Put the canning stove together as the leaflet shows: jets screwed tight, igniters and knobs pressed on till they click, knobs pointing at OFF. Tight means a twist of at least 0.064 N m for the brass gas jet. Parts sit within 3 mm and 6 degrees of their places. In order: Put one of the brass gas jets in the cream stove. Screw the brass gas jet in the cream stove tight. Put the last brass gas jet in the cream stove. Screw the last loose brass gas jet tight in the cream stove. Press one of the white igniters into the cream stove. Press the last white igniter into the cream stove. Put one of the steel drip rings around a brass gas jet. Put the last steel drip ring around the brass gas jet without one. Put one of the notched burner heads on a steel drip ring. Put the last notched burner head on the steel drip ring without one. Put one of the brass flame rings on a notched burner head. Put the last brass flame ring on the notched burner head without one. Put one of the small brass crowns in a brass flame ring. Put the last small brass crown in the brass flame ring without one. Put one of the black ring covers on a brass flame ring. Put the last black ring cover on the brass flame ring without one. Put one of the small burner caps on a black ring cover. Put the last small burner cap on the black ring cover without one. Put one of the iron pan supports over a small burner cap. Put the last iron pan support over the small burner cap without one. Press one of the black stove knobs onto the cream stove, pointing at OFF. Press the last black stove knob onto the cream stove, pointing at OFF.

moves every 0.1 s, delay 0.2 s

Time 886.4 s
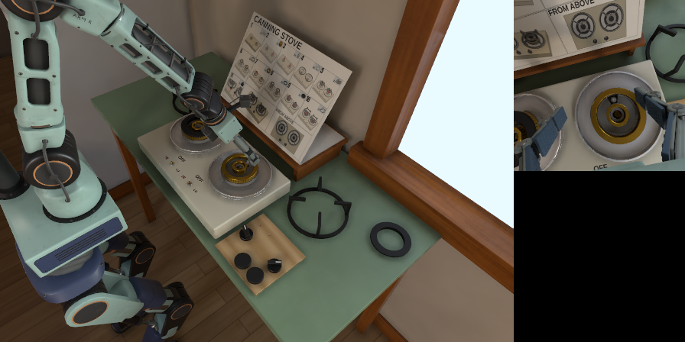C549 R496688434533591526560501420121e419559398

R554508463499513500500
R555508464500513499500
R557506465500513499500
R558504465499513499500
R558505467499512499500
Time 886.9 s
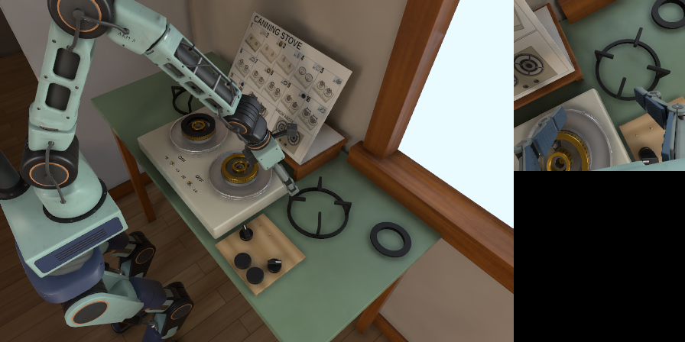C549 R521691415537591518542501409121e433565399

R559507468500512499500
R560508471500512499500
R562508474499511499500
R561507477499511499500
R559507479500510499500
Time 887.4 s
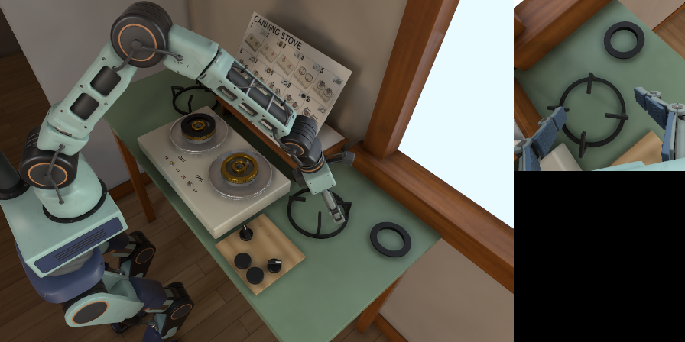C549 R553694396539591509520501402121e454581401

R556511480500509498500
R551517482500508498500
R540523488500506499500
R528527493500505499500
R517526498500503498500
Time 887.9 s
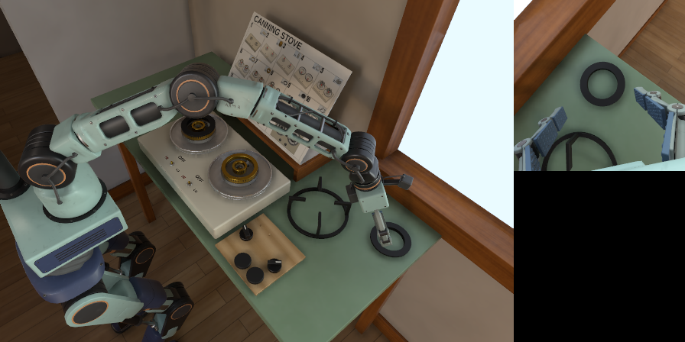C549 R584700384540592501502500400121e473610398

R510522501500502498500
R505513502
hold
hold
hold
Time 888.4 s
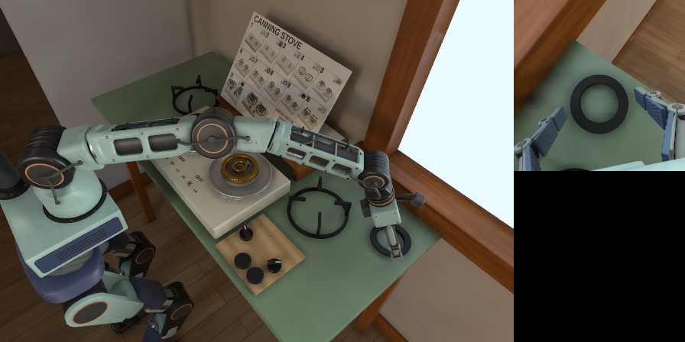C549 R592713382540592499497500400121e479630393

R501507502
R502512502
R502513501
R502507501500500499460
R500503500500500500460
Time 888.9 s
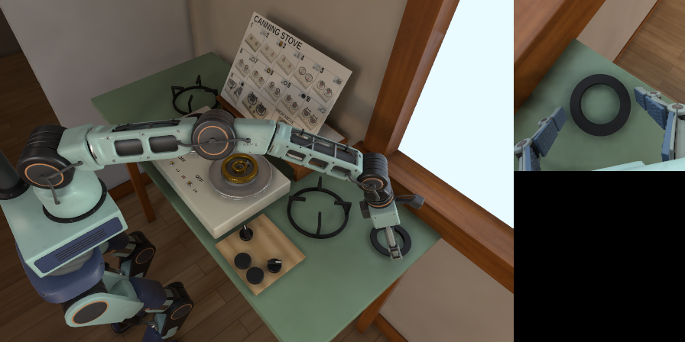C549 R593715383540591499497500400121e479632393

R500501500500500500460
R500501500500500500460
R500501500500500500490
R500501500500500500490
R500501500500500500490
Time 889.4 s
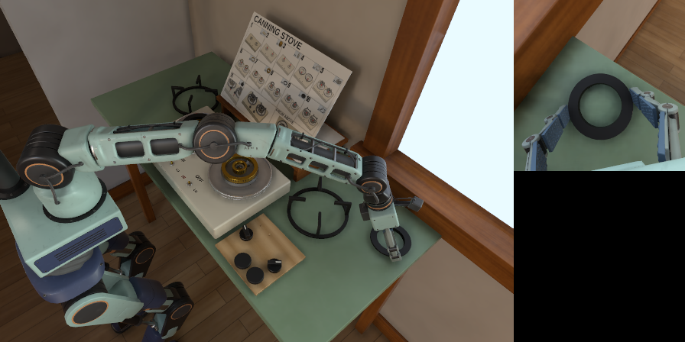C549 R593717383541591499497500400108e479634393

hold
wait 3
R499489500
R498477501500499500500
R493467504500498500500
R484467507500498500500e489457516
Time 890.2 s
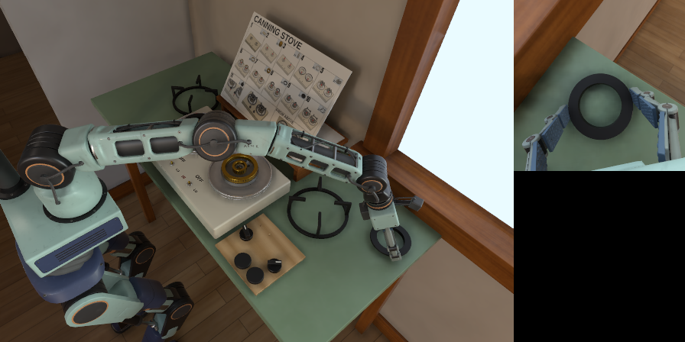C549 R593713383541591499497500400108e479629394

R474468511500497500500
R464471514500496500500
R454478519500495501500
R446483524500494501500
R443487525499493501500
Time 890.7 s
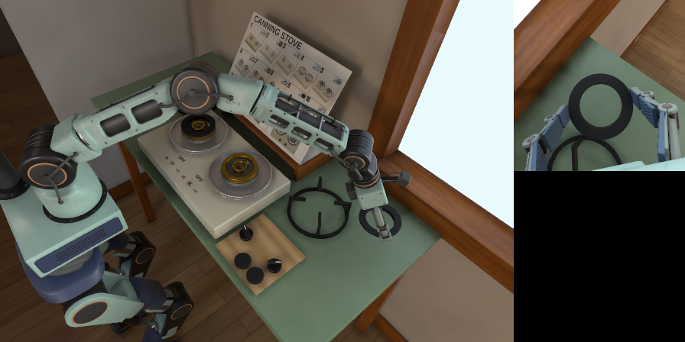C549 R577698390542591502504501400108e468601403

R444489524499493502500
R445492524500493502500
R444492525500493502500
R443491525500493502500
R442490526500493501500
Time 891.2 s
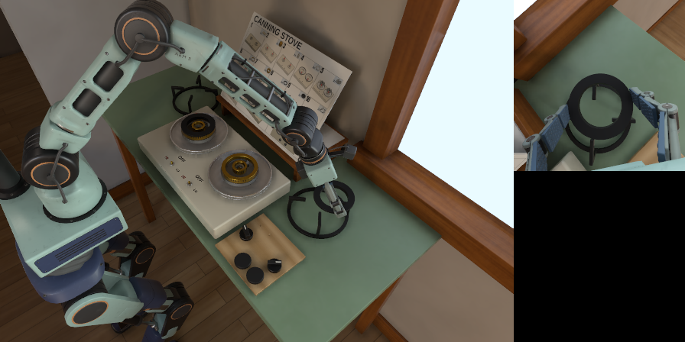C549 R550692402542591506516500401108e451580406

R442491527500493501500
R443491528500493501500
R443491527500493501500
R443492526500493501500
R445496525500494501500
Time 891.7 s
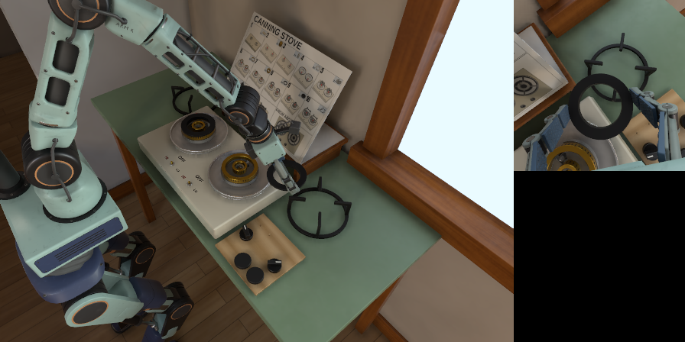C549 R518687417540591512529500404108e429564405

R449500522500496502500
R461505516500497501500
R472508512500497501500
R483512507
R491513503
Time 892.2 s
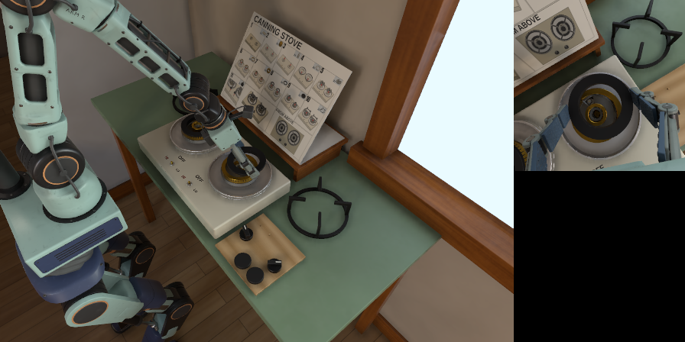C549 R491688429539591515538500407108e410557403

R497508501
hold
hold
hold
R500500500
R500502499
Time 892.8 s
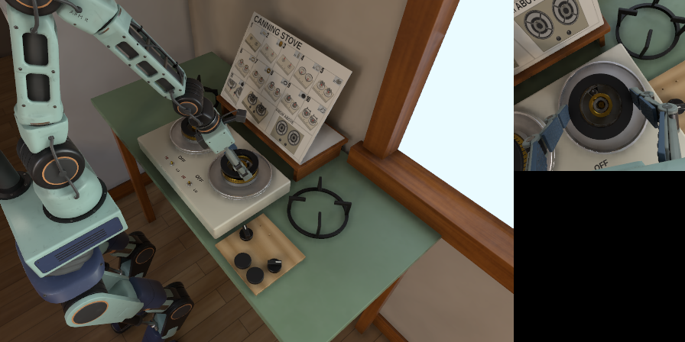C549 R489691430538591515538500408108e412558404

R500506499
R500508499501500500500
R500505499
hold
hold
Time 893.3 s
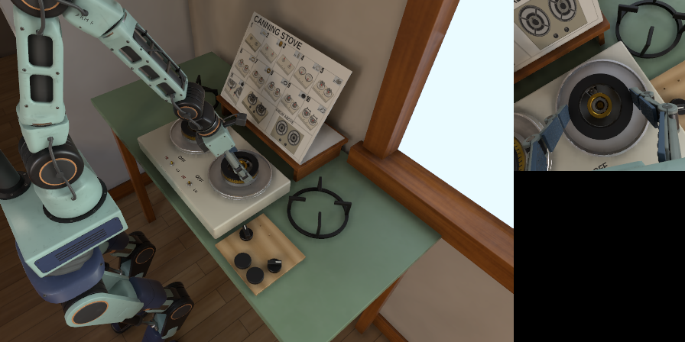C549 R489694430538591516538500407108e414558403

R500501501500500500514
R500501501500500500511
hold
hold
hold
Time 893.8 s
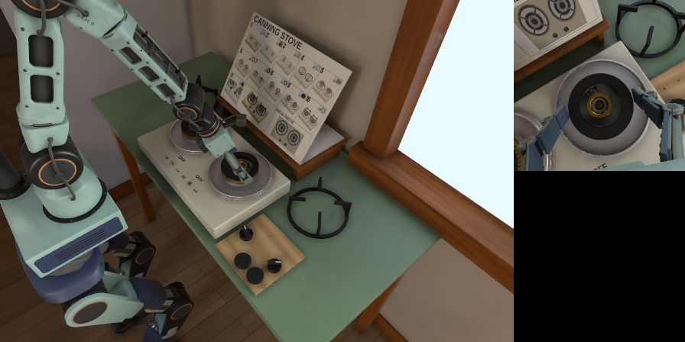C549 R489694430538591516538500407119e415558403

hold
R500490499
R500480497500500500460
R501478491500502501460
R503484482499505503460
R505491469498507504460
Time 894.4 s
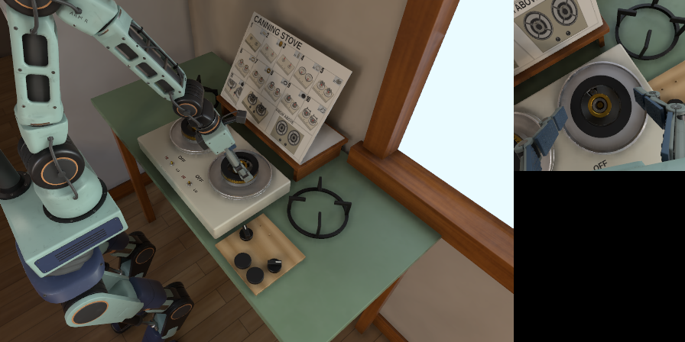C549 R489690429538591516538500408119e410557402

R507497459498509505460e502500499
R510504447498513508470e512503504
R512510440497516510500
R512513436497517510500
R510513437498518510500
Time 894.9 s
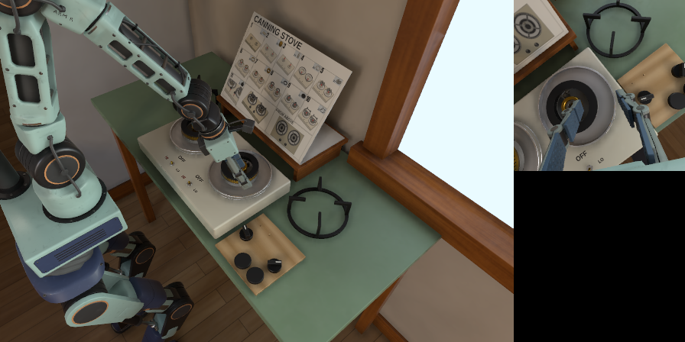C549 R492686408530595507521501402056e412557401

R510512439499518511500
R510512442500517511500
R509516443500516510500
R508519447500515508500
R507520457501512506500
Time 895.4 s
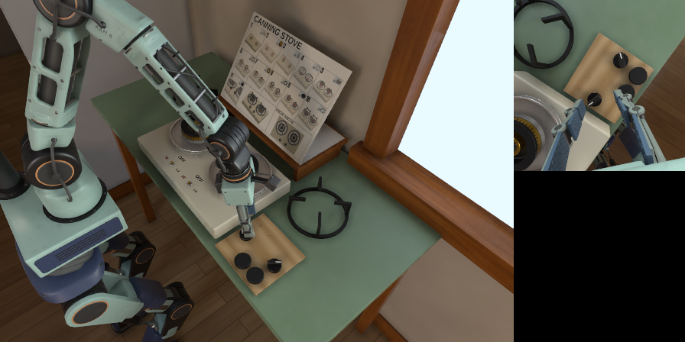C549 R497692377512599500491501400056e429563402

R505521468501508504500
R503520480500505503500
R501518490
R501510496499501500500
R500503498
